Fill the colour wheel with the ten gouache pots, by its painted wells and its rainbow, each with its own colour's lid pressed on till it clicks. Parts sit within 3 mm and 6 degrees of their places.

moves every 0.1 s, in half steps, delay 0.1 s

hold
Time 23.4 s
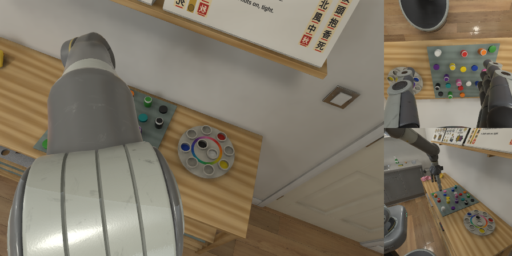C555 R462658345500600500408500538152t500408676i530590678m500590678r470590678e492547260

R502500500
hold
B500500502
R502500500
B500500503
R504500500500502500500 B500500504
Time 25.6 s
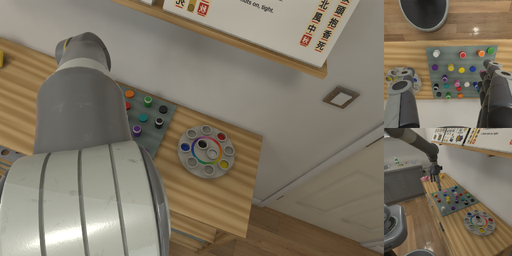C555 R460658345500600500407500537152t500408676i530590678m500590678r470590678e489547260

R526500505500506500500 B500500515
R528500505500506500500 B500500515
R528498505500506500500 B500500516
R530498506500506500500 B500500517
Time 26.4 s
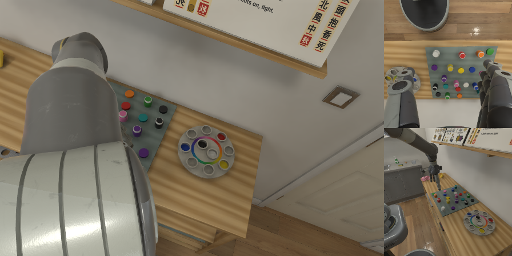C555 R459658344500600500407500536152t500408676i530590678m500590678r470590678e487546259

R533500508500506500500 B500500519
R535500508500506500500 B500500519
R535500506500508500500 B500500520
R535500506500508500500 B500500520
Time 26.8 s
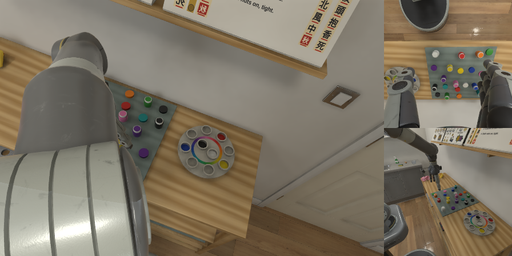C555 R458658344500600500406500535152t500408676i530590678m500590678r470590678e486546259

R537498509500508500500 B500500521
R537500511500508500500 B500500521
R537500509500508500500 B500500522
R539500509500508500500 B500500522
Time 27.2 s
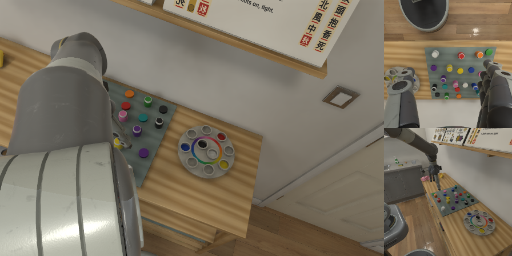C555 R458658344500600500406500535152t500408676i530590678m500590678r470590678e485546259

R539500509500508500500 B500500522
R541500509500510498500 B500500522
R541500509500510498500 B500500523
R541500509500508500500 B500500523
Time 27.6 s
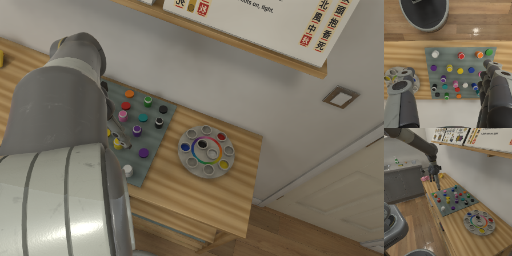C555 R458658344500600500406500535152t500408676i530590678m500590678r470590678e483546258

R541500509500508500500 B500500523
R543500511500510500500 B500500524
R543500511500510500500 B500500524
R543500509500510500500 B500500524
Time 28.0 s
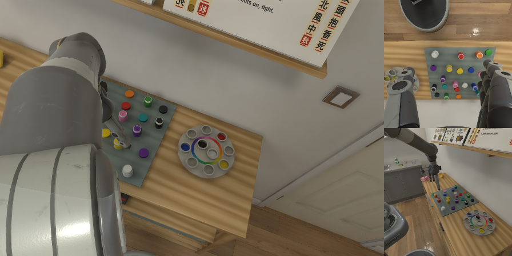C555 R457658344500600500406500535152t500408676i530590678m500590678r470590678e482546258

R545500510500510500500 B500500524
R545500510500508500500 B500500525
R543500509500508498500 B500500525
R545500512500510498500 B500500524
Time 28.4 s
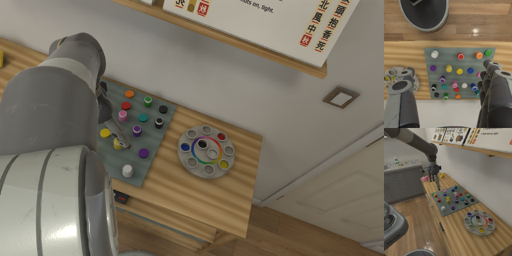C555 R457658344500600500406500534152t500408676i530590678m500590678r470590678e480546258

R545500512500510500500 B500500524
R547500512500510500500 B500500525
R545498510500510500500 B500500525
R543498509500510500500 B500500525
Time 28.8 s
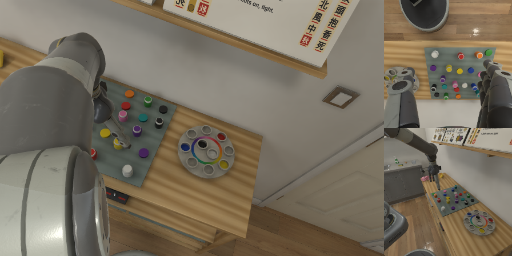C555 R457658344500600500406500534152t500408676i530590678m500590678r470590678e479546257

R547500510500510500500 B500500525
R547502512500510500500 B500500525
R545500512500510500500 B500500525
R545500512500510498500 B500500525
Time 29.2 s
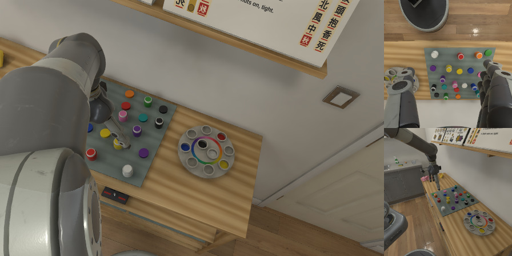C555 R457658344500600500406500535152t500408676i530590678m500590678r470590678e477546257

R547500510500510498500 B500500525
R547500510500510500500 B500500525
R545500512500510500500 B500500525
R547500512500510500500 B500500525
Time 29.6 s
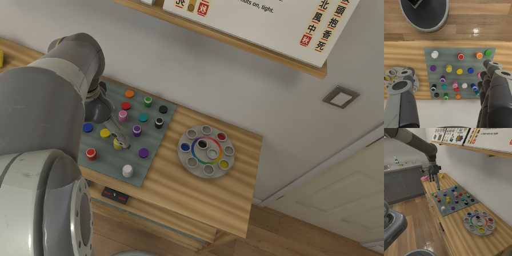C555 R457658344500600500406500535152t500408676i530590678m500590678r470590678e476546257

R545500512500510500500 B500500524
R545498510500510500500 B500500524
R545498510500510500500 B500500524
R545500512500510500500 B500500524
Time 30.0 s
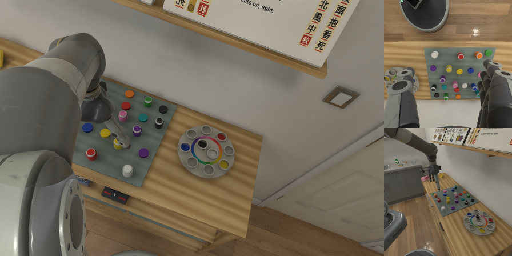C555 R457658344500600500406500535152t500408676i530590678m500590678r470590678e474546256

R543500511500510498500 B500500524
R545500510500510498500 B500500524
R545500510502508500500 B500500523
R543500509502508500500 B500500522
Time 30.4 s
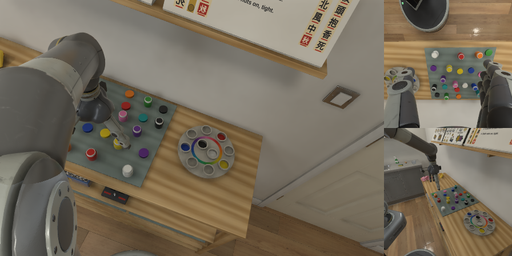C555 R457658344500600500406500535152t500408676i530590678m500590678r470590678e473546256

R543500511500510500500 B500500522
R541500511500510500500 B500500523
R541500509500508500500 B500500522
R539498509500508500500 B500500521
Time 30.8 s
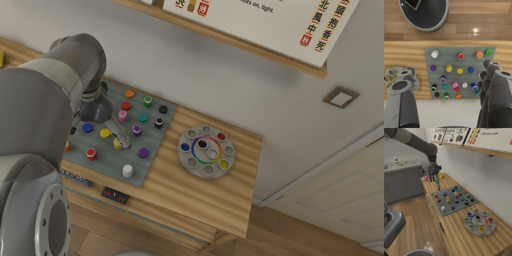C555 R457658344500600500406500535152t500408676i530590678m500590678r470590678e472546256

R541500509500510500500 B500500521
R541500509500510498500 B500500521
R539500509500508498500 B500500521
R537500509500508500500 B500500520
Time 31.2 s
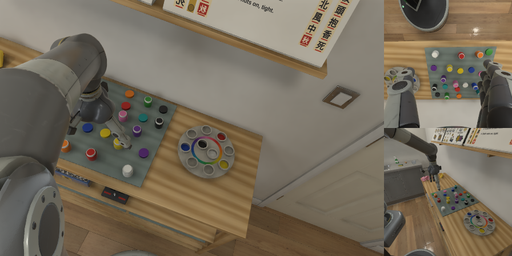C555 R458658344500600500407500536152t500408676i530590678m500590678r470590678e471546255

R537500509500508500500 B500500520
R537500509500508500500 B500500519
R537500509500508500500 B500500518
R535500508500508500500 B500500518
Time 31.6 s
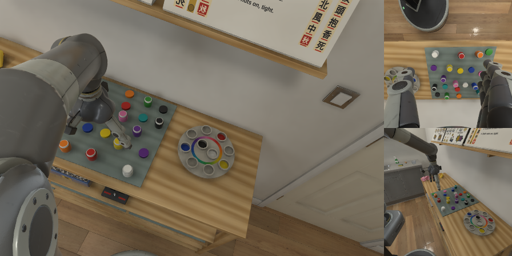C555 R458658344500600500407500536152t500408676i530590678m500590678r470590678e469547255

R533500508500506500500 B500500518
R533500508500506500500 B500500517
R533500508500508498500 B500500516
R532500506500508498500 B500500516
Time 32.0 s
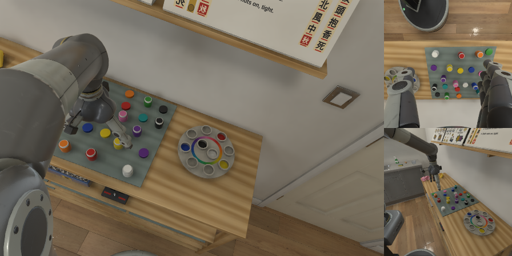C555 R459658344500600500407500536152t500408676i530590678m500590678r470590678e468547255

R530500506500506500500 B500500516
R530500506500506500500 B500500515
R529500508500506500500 B500500514
R527500507500506500500 B500500514
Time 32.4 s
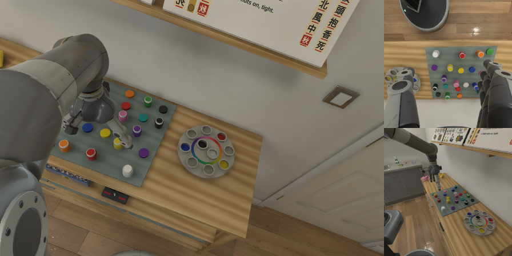C555 R459658344500600500407500536152t500408676i530590678m500590678r470590678e467547255

R528500505500506500500 B500500513
R526498505500506500500 B500500512
R523498507500506500500 B500500512
R521500507500504500500 B500500512
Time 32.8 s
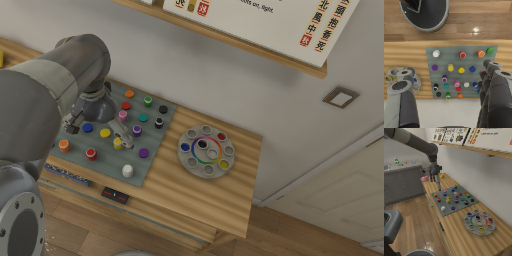C555 R460658345500600500407500537152t500408676i530590678m500590678r470590678e467547255

R522500505500504500500 B500500511
R522500505500504500500 B500500510
R522500505500504500500 B500500509
R520500504500504500500 B500500508
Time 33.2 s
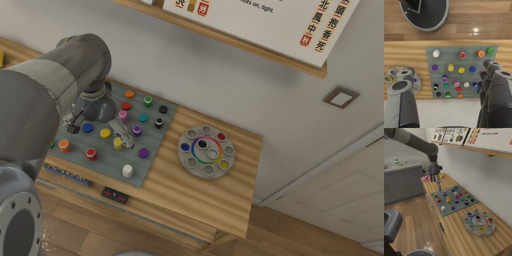C555 R460658345500600500407500536152t500408676i530590678m500590678r470590678e466547255

R518500504500504500500 B500500508
R516500502500504500500 B500500507
R514500502500504498500 B500500506
R514500504 B500500506
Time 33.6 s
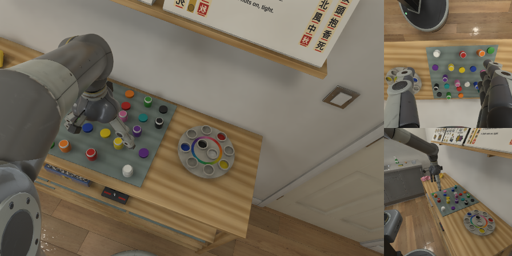C555 R461658345500600500407500537152t500408676i530590678m500590678r470590678e466548255

R510500503500502500500 B500500506
R510500501 B500500505
R512500501500502500500 B500500503
R510500501 B500500503
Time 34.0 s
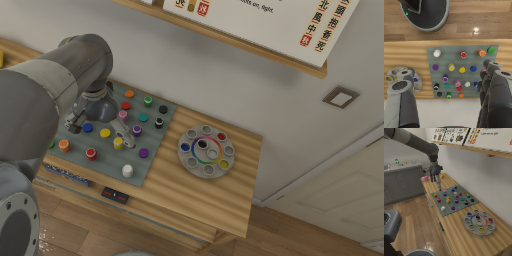C555 R461658345500600500407500537152t500408676i530590678m500590678r470590678e465548255

R508500503500502500500
B500500502
R504500500500502500500
R504500498
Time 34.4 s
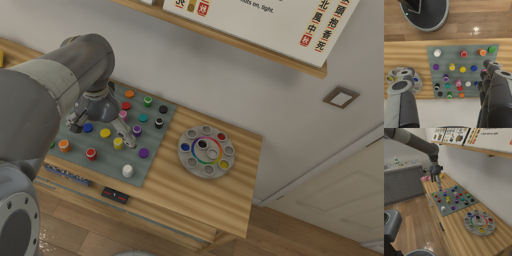C555 R462658345500600500407500538152t500408676i530590678m500590678r470590678e465548255

R506500499 B501500500
R506500499 B502500500
R506500497 B503500499
R507500495 B504500499
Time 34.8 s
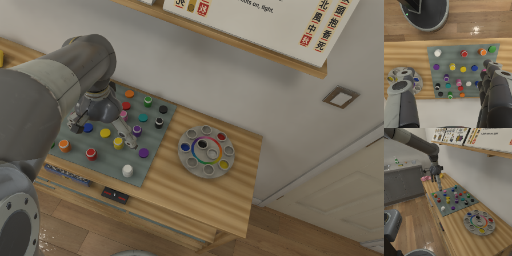C555 R462658345500600500408500538152t500408676i530590678m500590678r470590678e465548255

R509500493 B505500500
R509500493 B506500500
R511498491 B508500500
R513498492 B509500500
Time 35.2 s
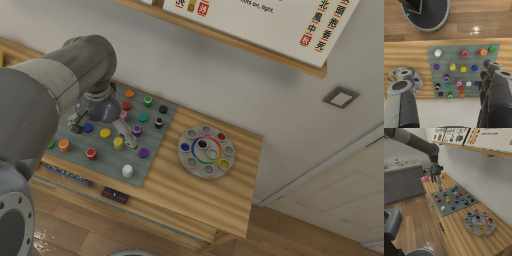C555 R463658345500600500408500538152t500408676i530590678m500590678r470590678e465547255

R515500490 B509500500
R518500488 B510500500
R520500488 B511500500
R518500486 B512500500
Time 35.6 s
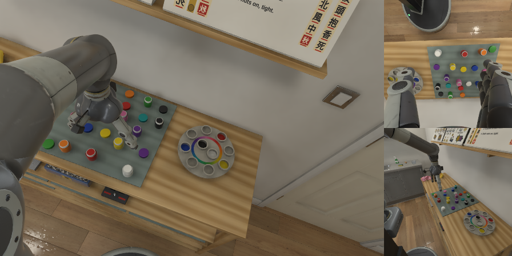C555 R463658345500600500408500538152t500408676i530590678m500590678r470590678e463546256

R518500486 B512500500
R522500485 B513500500
R524500483 B514500500
R522500483 B515500500
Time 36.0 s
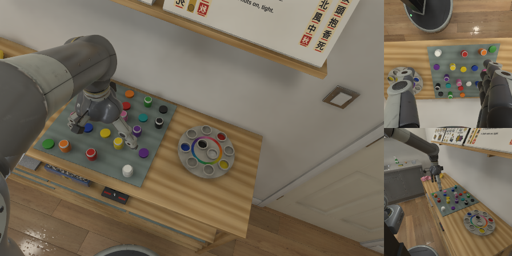C555 R463658345500600500408500538152t500408676i530590678m500590678r470590678e460545256

R522500483 B515500500
R526500483 B515500500
R528498483 B515500500
R526500481 B516500500
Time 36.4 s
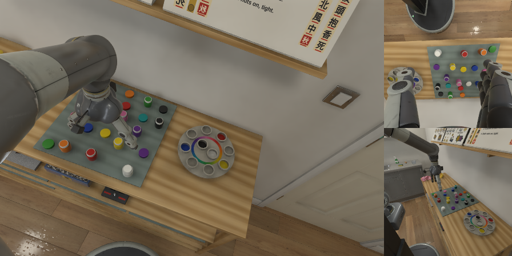C555 R463658345500600500408500538152t500408676i530590678m500590678r470590678e457544257

R525500481 B517500500
R526500481 B517500500
R528500481 B517500500
R528500481 B517500500
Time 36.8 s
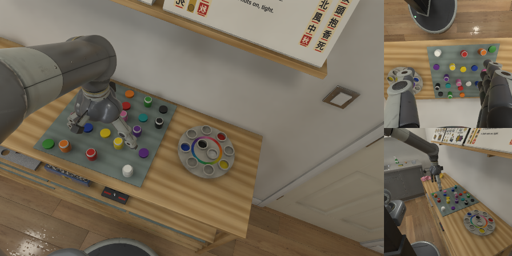C555 R463658345500600500408500538152t500408676i530590678m500590678r470590678e453543257

R526500481 B517500500
R526500481 B516500501
R526500481 B516500501
R526500481 B516500500
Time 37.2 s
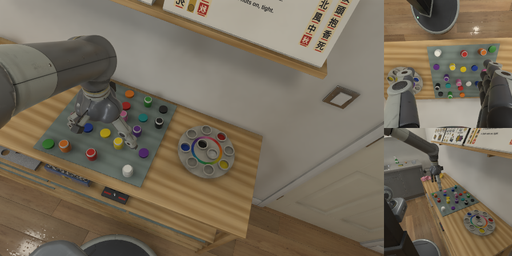C555 R463658345500600500408500538152t500408676i530590678m500590678r470590678e450542259

R526500481 B516500500
R526498481 B516500500
R526498483 B516500500
R522500485 B515500500
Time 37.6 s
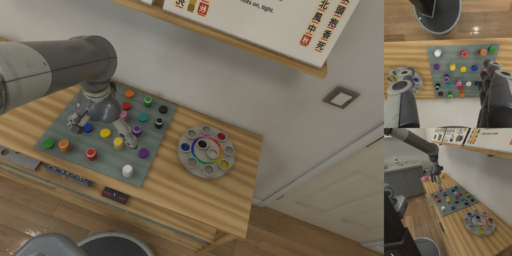C555 R463658345500600500408500538152t500408676i530590678m500590678r470590678e446542259

R522502485 B514500500
R522500485 B513500500
R522500485 B512500500
R520500486 B512500500
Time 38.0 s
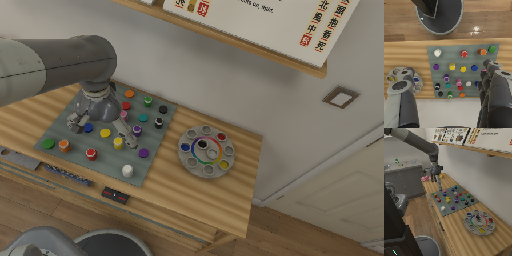C555 R462658345500600500408500538152t500408676i530590678m500590678r470590678e442541261

R518500486 B512500500
R516500488 B511500500
R515500490 B509500500
R515498490 B508500500
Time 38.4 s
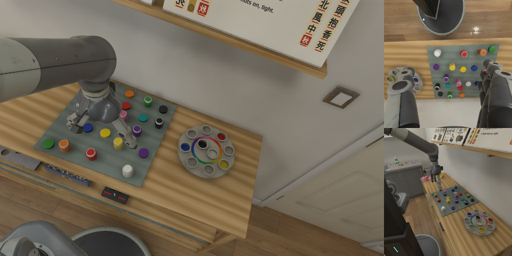C555 R462658345500600500408500538152t500408676i530590678m500590678r470590678e439541262

R513498492 B508500500
R511500493 B507500500
R509502493 B506500500
R509500493 B505500500
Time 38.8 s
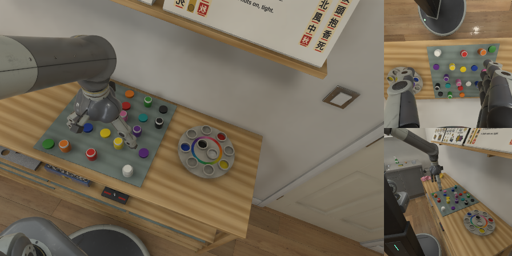C555 R462658345500600500408500538152t500408676i530590678m500590678r470590678e436541262

B503500500
R502500498 B502500500
hold
hold
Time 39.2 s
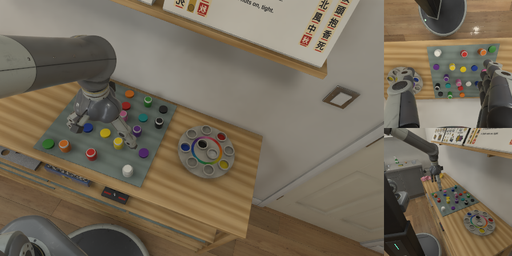C555 R462658345500600500408500538152t500408676i530590678m500590678r470590678e435541263

hold
B500500499
B500500498
B500500497
R498500500 B500500496
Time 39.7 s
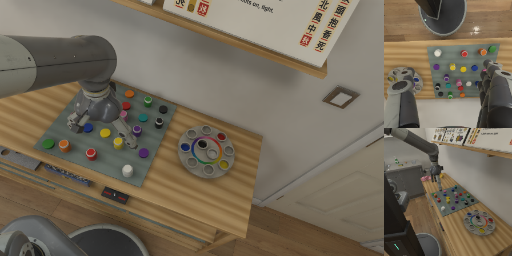C555 R463658345500600500408500539152t500408676i530590678m500590678r470590678e435541263

R496500500 B500500495
R494500501500498500500 B500500494
R494500501 B500500494
R494500501500498500500 B500500493
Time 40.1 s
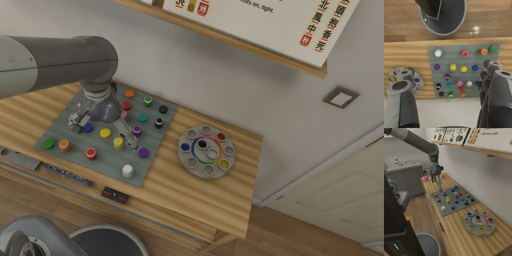C555 R463658345500600500408500539152t500408676i530590678m500590678r470590678e436541263

R492500501500496500500 B500500492
R490498503 B500500492
R490498503500498500500 B500500491
R488500503500496500500 B500500490
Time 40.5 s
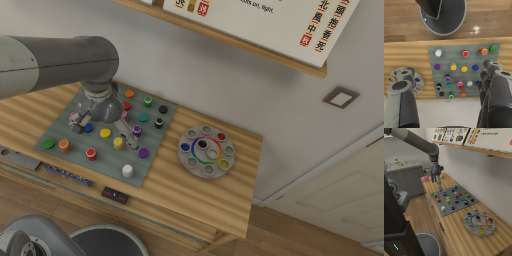C555 R464658345500600500408500540152t500408676i530590678m500590678r470590678e436541263

R488500501 B500500490
R486500502500496500500 B500500490
R486500502500496500500 B500500488
R486500502500496500500 B500500487
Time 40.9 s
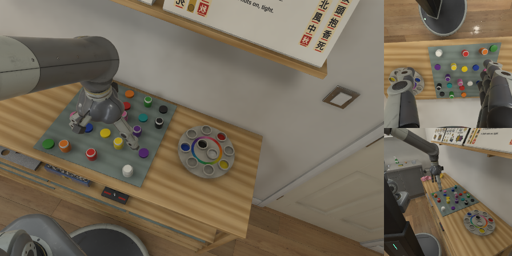C555 R464658345501600500408501540152t500408676i530590678m500590678r470590678e436541263

R485500504500496500500 B500500487
R483500504500494500500 B500500487
R481500504500494500500 B500500486
R481500504500494500500 B500500485
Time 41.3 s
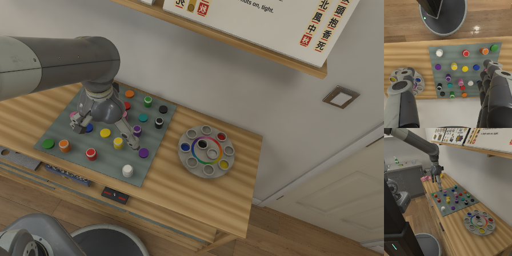C555 R464658345501600500408501540152t500408676i530590678m500590678r470590678e437541263

R481500504500494500500 B500500484
R479500504500494502500 B500500484
R477500503500494502500 B500500483
R477500503500494500500 B500500483
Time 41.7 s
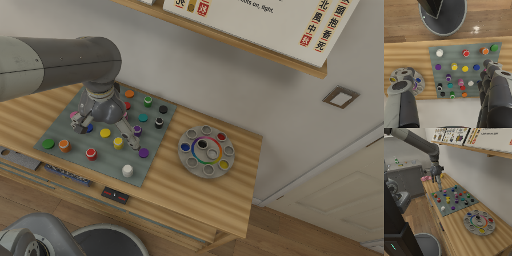C555 R465658345500600500409500540152t500408676i530590678m500590678r470590678e437541263

R477500505500494500500 B500500482
R475500505500494500500 B500500482
R475500505500492500500 B500500481
R475500505500492500500 B500500480
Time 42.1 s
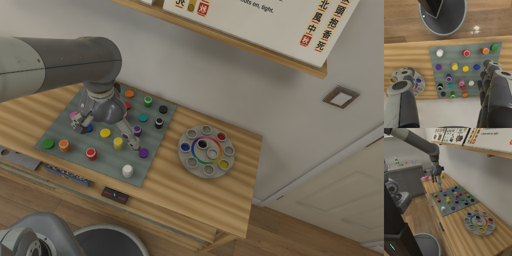C555 R465658345500600500409501541152t500408676i530590678m500590678r470590678e438541263

R473500505500494500500 B500500480
R473500505502492500500 B500500480
R471500505502492500500 B500500480
R471498505500492502500 B500500479
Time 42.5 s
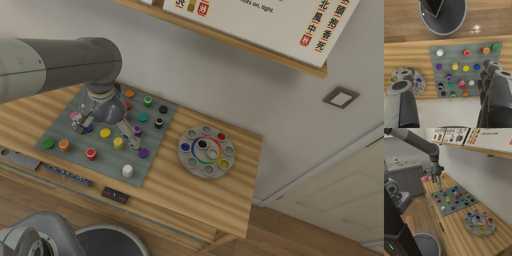C555 R466658345501600500409500541152t500408676i530590678m500590678r470590678e439541262

R471500507500492502500 B500500478
R473500507500492500500 B500500478
R471500505500492500500 B500500478
R469500504500490500500 B500500477
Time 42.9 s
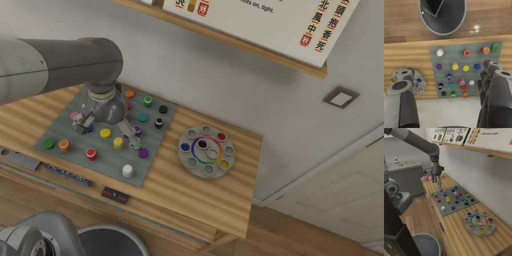C555 R466658345500600500409500542152t500408676i530590678m500590678r470590678e439541262

R469500506500490500500 B500500477
R469500506500492500500 B500500477
R467500506500492500500 B500500477
R467500506500490502500 B500500476
